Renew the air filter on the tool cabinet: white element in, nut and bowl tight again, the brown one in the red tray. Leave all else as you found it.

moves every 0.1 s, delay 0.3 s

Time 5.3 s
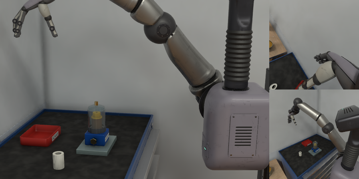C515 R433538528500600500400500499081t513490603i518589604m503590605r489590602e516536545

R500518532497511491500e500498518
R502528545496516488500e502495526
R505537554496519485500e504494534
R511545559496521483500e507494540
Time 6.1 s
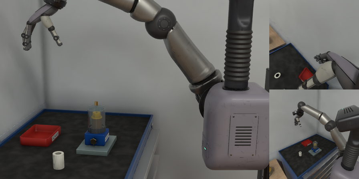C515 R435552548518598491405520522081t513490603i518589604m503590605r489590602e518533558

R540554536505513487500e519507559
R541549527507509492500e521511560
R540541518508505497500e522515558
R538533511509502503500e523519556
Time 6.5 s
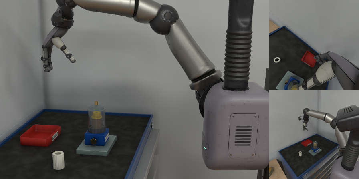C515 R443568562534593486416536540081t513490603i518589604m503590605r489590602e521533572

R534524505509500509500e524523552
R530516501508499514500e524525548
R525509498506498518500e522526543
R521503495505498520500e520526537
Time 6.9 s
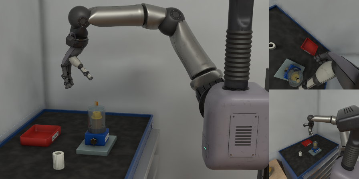C515 R456582570539592490422538549081t513490603i518589604m503590605r489590602e528537590

R517499494503498521500e518525531
R514496493502498519500e515522525
R511495494501499516500e512519519
R508495495501499512500e509513513
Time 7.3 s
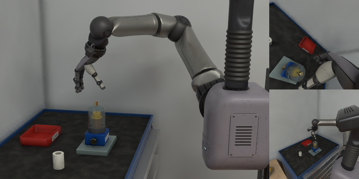C515 R464587571520598499415518550081t513490603i518589604m503590605r489590602e537546607

R505497497500500508500e506509508
Re503505504
R501499498
hold
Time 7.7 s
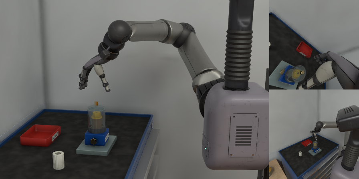C515 R467586570504600500413503549081t513490603i518589604m503590605r489590602e540550611

hold
hold
hold
hold
R501499498
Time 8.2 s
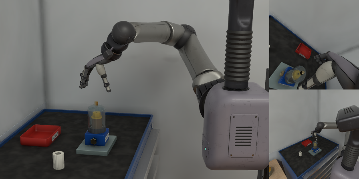C515 R467585569500600500413500549081t513490603i518589604m503590605r489590602e541552612

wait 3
R500499499
hold
Ri501500500r500487501
Ri502500500m501500500r500463494
Rm502500500r502447471
Rr502458456
Rr502482463
Rr501496482
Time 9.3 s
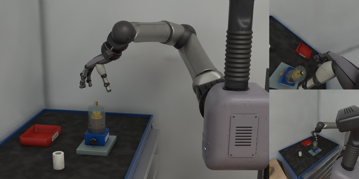C515 R467585569500600500413500549081t513490603i519589604m504590605r489564601e541551612

Rr500499494
R500500499500501500500t500502501i500496501m500498500r500500496
R500500499500515500500t500505501i500494501m500495500e490496494
R500501499500534500500
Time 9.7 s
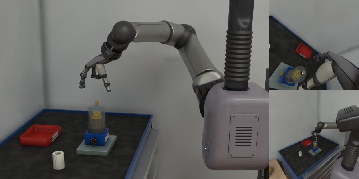C515 R467585569500600500413500549081t513489603i520589604m505590605r492534559e541551612

R500502499500551500500t500505501m500495500e475475469
R500502499501560500500t500506501i500498500m500499500r500500499
R501502499501563500500t500501500i500499500m500498500
R501503500501564500500
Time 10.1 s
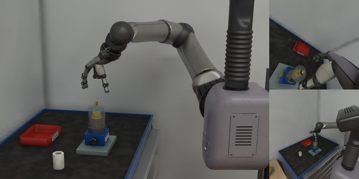C515 R467585569500600499424501566078t513494604i520583605m505585605r491534556e538550610

R501504501501564500500i500501500e479473449
R501506501501563500500e484472443
R501511500502547501500e491476450
R501516499501526501500e496486468
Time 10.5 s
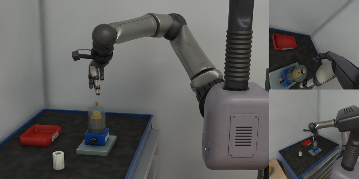C515 R468587570501600499491501600074t513496604i520582605m505583605r491534555e528539594

R501515500501509501500
R501510500
hold
R500502499
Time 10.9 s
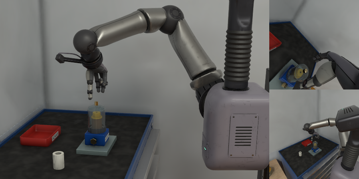C515 R468591570500600500530500595075t513496604i520583605m505583605r491534555e526533582

hold
hold
R501510499500512500500t500503500i500498500m500497500
R501521499500524500500t500505501m500498500e486501483
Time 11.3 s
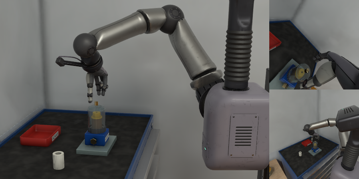C515 R467593570500600500530500595075t513496604i520583605m505583605r491534555e526533581

R501530498500534500500t500516501i500493501m500493500r500500499e482500470
R500531498500536500500t500504500i500498500m500498500r500499500e483499463
R500522498500527501500t500514500i500493501m500492500r500500499e488500471
R501512499t500499499i500496499m500495500r500500501e493500482
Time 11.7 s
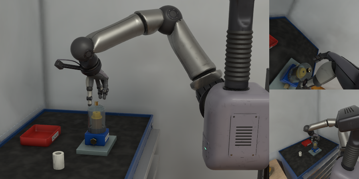C515 R468597570500600500543500590069t513499605i520581605m505581605r491534555e524534580

Rt500501499i500491499m500495500e498499490
R502501500500502500500t500497500i500497500m500499500
Rt501515499i500498501m500493499r500500499
Rt502531494i499492500m500486497r500500497
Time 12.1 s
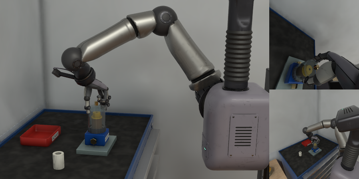C515 R467604570500600500566500575054t513507605i520574606m505574605r491534555e520534570

Rt503539490i499486499m500482496
Rt503536490
Rt503538488i499482497m499478494r500500498
Rt503536489i499483497m499479495r500500498
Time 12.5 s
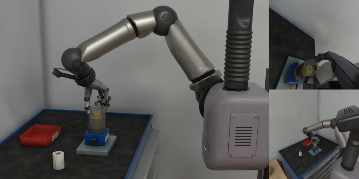C515 R467604570500600500567500574050t513509605i520572606m505572605r491534553e520533569

R501499500500499500500t502530493i499487499m500483497r500500498
R501499500500493500500t501523496i499492500m501487498r500500498
R501499500500483500500t501517498i499495500m501490499r500501498
R501499500500464500500t500512499i499497500m500492499r500501498
R501499500500447500500t498509499i500498500m500494499r500501498
R500499500500434500500t495511499m501494499e534486522
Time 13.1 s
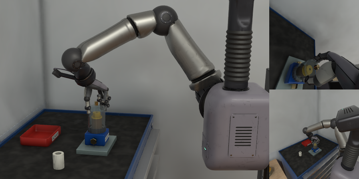C515 R468604570500600500562500578050t514509605i520572606m505572605r491534550e521533569

R501499499501429500500t491518498i500494500m501491499r500501499
R503499498501426500500t490527494i499490499m501486497e542496544
R505499498501425500500t487526494i499490499e543505555
R507500499500426500500t484518496i500496500m501490498e538526577
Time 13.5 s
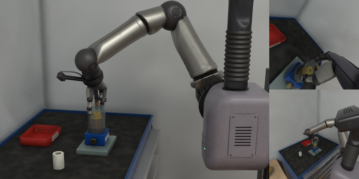C515 R466604570500600499507501600047t522510605i520569606m504570605r491535548e529529574

R507500501500428500500t482510498i501503500m502494499e530551593
R505499503500429500500t486510499i501501500m501494500r500500499e524577600
R502499503500428501500t494506499m500495500e518599593
R501499503500427501500t494495500i501500500m499503501r500499504e514609576
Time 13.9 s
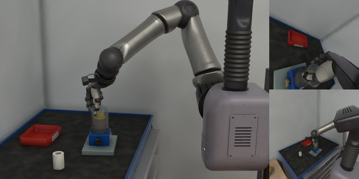C515 R467604568501600500441501581035t520516604i519562605m505564604r491536547e539530587

R501499504500426502500t492489500i500504500m499508501r500497507e512604555
R501499506500433502500t489486500m500508501e509580533
R502499508500454502500t485484500r500500505
R502500502500508500500t482482500r500501503e499492497
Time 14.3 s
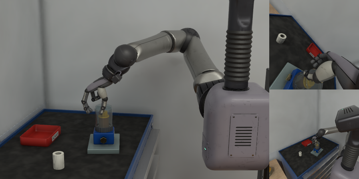C515 R468604568502600500401502516030t523520604i520564605m505562605r491535549e544555615

Rt480480500i500501500
Rt478478500r500500501
Rt480484498
R501499503t479490497
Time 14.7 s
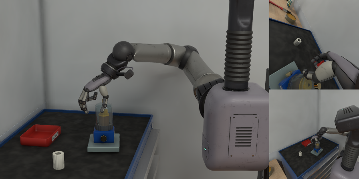C515 R467603567502600500402502481037t523518603i520567605m505568605r491534555e546572623

R502498503500503500500t479484495i500507500m500507500
R503490501500511500500t479477493i500514500m500515500e495495497
R503481499500524501500t480476492i500513500e487488492
R503471498500539501500t483481491e479477484
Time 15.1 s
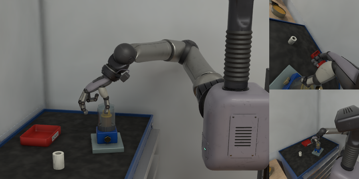C515 R467604567501600500400501495050t516506605i520568605m505568605r491534556e545566621

R503466498500551501500t490491494e476464475
R505470501500558500500t509507504e478459470
R509477506501561500500t515513507e482460469
R514486513501562500500t515513507
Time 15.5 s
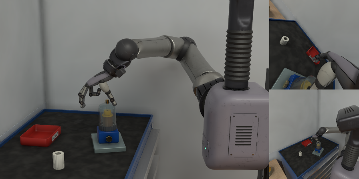C515 R468597568501600499405501530081t496481597i520582605m506582605r491534556e540560617

R517491518501563501500t508509503
R517496518501564501500t502504501
R515499515501564500500
R510503509501563500500t501500500e487471463
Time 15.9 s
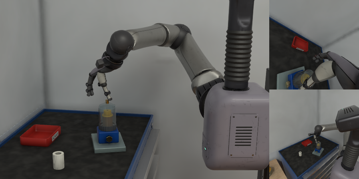C515 R471591570501600499437501577077t510493604i520582605m505583605r491534556e536551610

R506505505501560500500e489467456
R503504502502544500500e493473462
R502501500501526500500
R501500500
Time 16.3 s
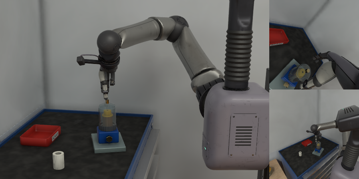C515 R475592574501600499500501600074t512496604i520582605m505583605r491534556e532543601

hold
hold
hold
R502506499501508501500t500501500i500499500e499494491
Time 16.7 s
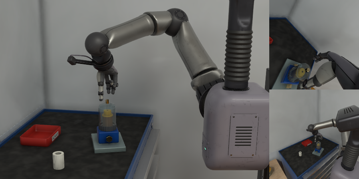C515 R475593575500600499530500595074t513496604i520582605m505583605r491534556e531537592

R503514500501516501500t500508501i500496501m500496500r500500499e498489481
R503520500501523501500t500502500i500498500m500498500r500500499e495487472
R502523499500526500500t500509501i500495501m500495500e492488469
R501523499500526500500t500498500i500501500m499500500r500500501e489491470
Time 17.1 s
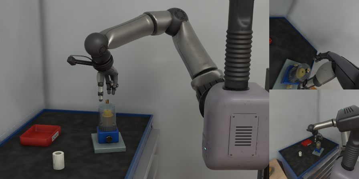C515 R476594575500600500534500594073t513497604i520582605m505583605r491534556e531536592

R500521499500524500500t500502500i500497500m500496500r500500501e488494473
R500515499500517501500t500508499i500491499m500489500e491497482
Rt500508499
Rt500507500i500497500m500495500
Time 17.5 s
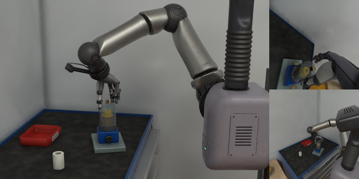C515 R476602575500600500561500580065t513501605i520579606m505579605r492534556e527532581

R501501499500502500500t500504500i500498500m500497499
R500500499t501520498i499491500m500490498r500500498
Rt503534493i499483498m500483496
Rt504538490i498481497m499481495r500500497
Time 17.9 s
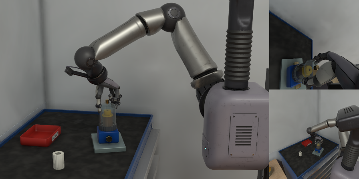C515 R476604575499600500567500574053t512506605i520572605m505572605r491534556e526532578

Rt504539489i498479497m499479495
Rt504537490i498481497m500480495r500500498
Rt504532492i498483497m500483496r500500498
R501500499t503526495i498487498m500486497r500500498
Rt502519497i498490499m500490498r500500498
R501500499500499500500t502512499i499494500m501493500r500500498
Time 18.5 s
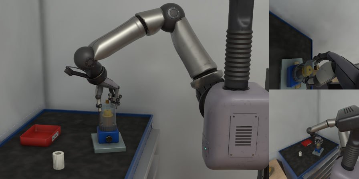C515 R476604575500600500567500574049t512508605i520570605m505571605r492534552e526532578

R501500499500494500500t502509500i499496500m501495500r500501498
R500500499500488500500t502508500r500501498
R500500499500484500500t501512499i499494499m500494499
R500500499500482500500t500521497i499490499m500490498r500501499
R500500499500481500500t500533493i499484498m500484496
R500500499501482500500t499536491i499482498m500483496e508499506
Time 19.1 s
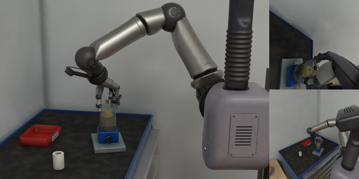C515 R476604575500600500562500579052t514507605i519570605m505571605r491535549e527531579

R499500500501486500500t496533493i500483498m501485497
Rt494529494i500485498m501487497r500500499
Rt492525496i501487499m502489498
Rt491520497i501490499m502491499
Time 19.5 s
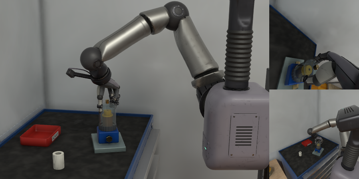C515 R476604575500600500546500589049t519508605i518570605m504569605r491536548e530531580

Rt492516498i501492500m502493499
R500500499500499500500t493513499i500494500m501494499r500501500
R500500499500498500500t495512499i500495500
R501500499500491500500t497518498i499493500m500491499
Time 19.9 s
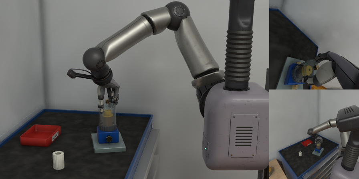C515 R476604575500600500542500591050t515508605i520570605m505570605r491536547e530531580

R501500499500483500500t499528495i499488498m500487497
R501500499500472500500t501535492i499484498m500483496
R501500499500464500500e519499518
R501500499500459500500t501533493
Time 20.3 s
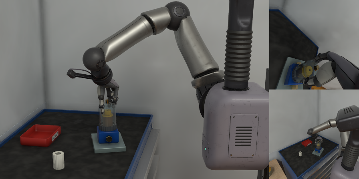C515 R476604575500600500538500593051t512507605i520569606m506570605r491537547e531530581

R501500499500456500500t501530494i498487498m499485497e523509534
R501500499500455500500t501525496i498489499m499487498e520521547
R501500499500455500500t501521497i498492499m499490498e517536559
R501500499500455500500t501517498i498493499m500491498e514548565
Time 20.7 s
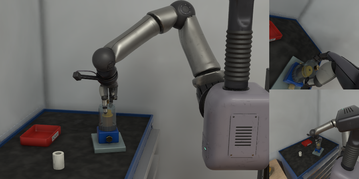C515 R476604575500600500507500600049t511508605i521568605m506570605r491537547e536530585

R501500499501457500500t500515499i499494500m500492499e512555561
R501500499501468500500
Rt499519498i499492500m500491499
Rt500527495i499488498m500487497
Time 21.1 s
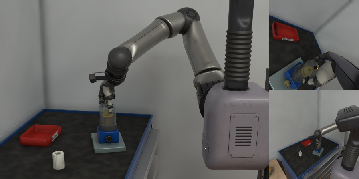C515 R476604575500600500460500592050t513507605i520569605m506570605r491537547e541538601

Rt501534492i498484497m499483496
hold
Rt500531493i498485498m499484496
R501500500500498500500t500525495i499488498m500487497e500507506
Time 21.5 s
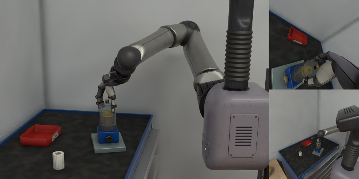C515 R476604575500600501437499577050t513507605i520569606m506570605r491537547e543548611

R501500500500488500500t499521497i499490499m500488498e503522516
R501500500500476500500t499517498i499492499m500491498e506541527
R501500499500463500500t498513499i499494500m500493499e509563535
R501500499500454500500t498511499i499495500m500494499e512576535
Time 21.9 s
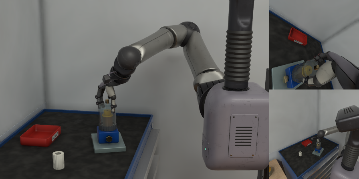C515 R476604575500600501435500576050t513508604i520569605m505570605r491537547e544549611

R501500499500449500500t498512499e516579530
R501500500500447500500t500517498i499491499m500490498
R501500501500444500500t501525496i499487499m500486498
R500500501500442500500t501528495i499486498m500485497
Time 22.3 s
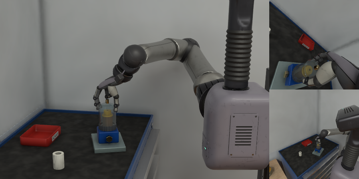C515 R476604575500600500411500546051t512507604i520570605m505571605r491537547e546565620

R500500501500439501500
R500500501500437501500t500526496
R500500501500434501500t500524496i498488499m500487498
R500500501500431500500t500522497i498489499m500488498
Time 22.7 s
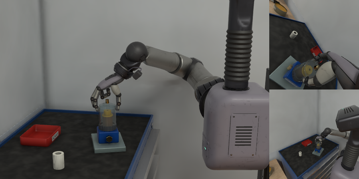C515 R476604575501600501402501479050t513508604i520570605m505571605r491537547e552586626

R499500501499428500500t499520497i499490499m500489498e481477496
R499500500499427500500t499518497
R499499500499425500500t499517498
R499498500499424500500
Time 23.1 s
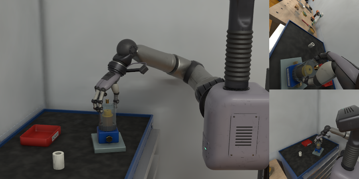C515 R476603575500600502433501426050t513508605i520570605m505571605r491537547e552586626

R499498499499424499500t499518497
R499497499499424499500m500487498
R499496499500424499500t500520497i498488499
R499495499500428499500
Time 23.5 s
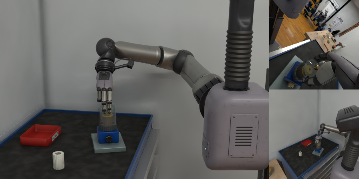C515 R477603575499600501507501400050t513509604i520571605m505572605r491537547e542576623

R499495498500447499500
R499496498500469499500
R500496498500486500500
hold
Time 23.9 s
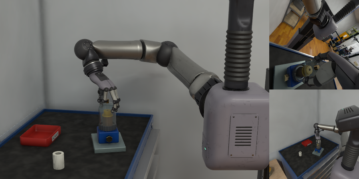C515 R476603576499600501576501435050t512509604i520571605m505572605r491537547e527567614

hold
Rt500519498i499489499m500488498
Rt500514499i499492500m500491499
R500496498500501500500t500505500i500497500m500497500
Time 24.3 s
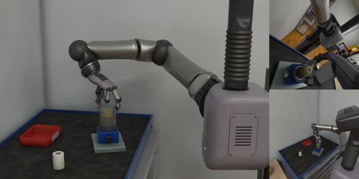C515 R476603575500600500587500450050t513509604i520570605m505571605r491537547e522565610

R500496498500504500500t500499500i500501500m500501500
R500497498500513500500t500498500i500502500m500502500
R500498499500526500500t500497500i499503500m500503500
R501499499500543500500t500496500i499504500m500504500
R501500500500559500500t500493500i500506500m500505500r500498503
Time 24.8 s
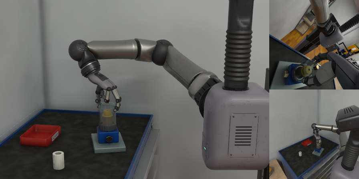C515 R476603575500600500586500448053t513507605i520572605m505573606r491537547e522565610

R501500500500569500500t500495500i500504500m500503500r500497505
R501500499499574501500r500498505
R501500498499575501500r500499505
R501500497499575501500r500500504
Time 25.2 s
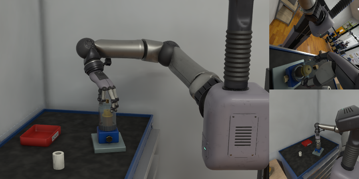C515 R476603576499600501544501410065t513501605i520578605m505578606r492535549e532568617

R500499497498575501500
R500499497498576501500t500501500
R499499497498576501500
R499499497498576502500
